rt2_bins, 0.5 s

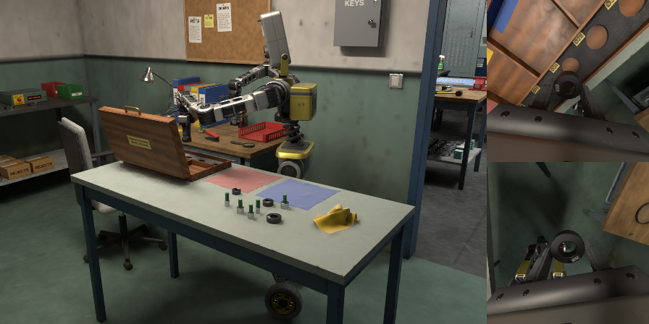R 365 -199 153, 0 0 -100, 17 -98 0, 59. L 510 158 133, 0 0 -100, 14 -99 0, 48. Base. Camera -443 2121 680, 30 -91 -30, -95 -31 -1

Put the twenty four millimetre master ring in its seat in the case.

0 126 123 128 128 128 128 141 136 121 103 128 129 132 167 128 128 128
